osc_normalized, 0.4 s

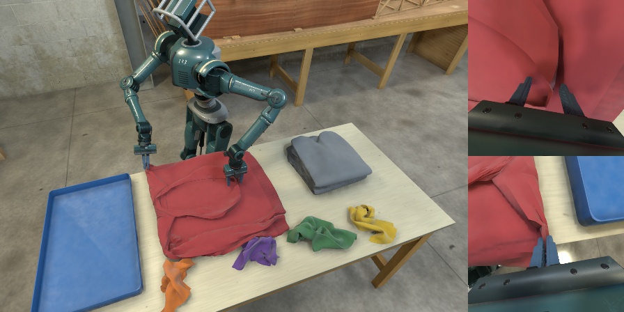R 449 126 836, 32 43 -85, 94 -26 22, 4. L 130 489 827, 5 0 -100, -95 29 -5, 55. Base. Camera 698 1240 1938, -43 -57 -70, -80 60 0

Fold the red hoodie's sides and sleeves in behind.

[0.000, 0.000, 0.000, 0.000, 0.000, 0.000, 1.00, -0.001, -0.001, -0.002, 0.000, 0.000, 0.000, 0.77, 0.000, 0.000, 0.000]
